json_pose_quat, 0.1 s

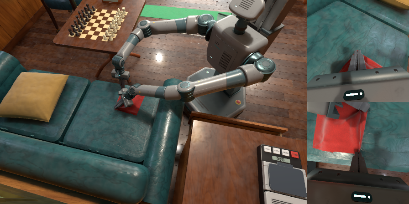R 729 -342 472, 15 15 -98, 70 -71 0, 2. L 850 -217 475, 63 -26 -73, -14 -96 23, 2. Camera 885 471 1604, -22 -44 -87, -85 52 -5
{"right": {"position": [0.729, -0.342, 0.472], "rotation": [0.039, -0.919, -0.379, -0.097], "gripper": 0.002}, "left": {"position": [0.850, -0.217, 0.475], "rotation": [0.132, 0.930, -0.027, 0.341], "gripper": 0.002}}

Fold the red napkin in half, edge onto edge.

{"right": {"position": [0.718, -0.331, 0.493], "rotation": [0.044, -0.918, -0.379, -0.107], "gripper": 0.000}, "left": {"position": [0.841, -0.207, 0.495], "rotation": [0.117, 0.943, -0.024, 0.309]}}
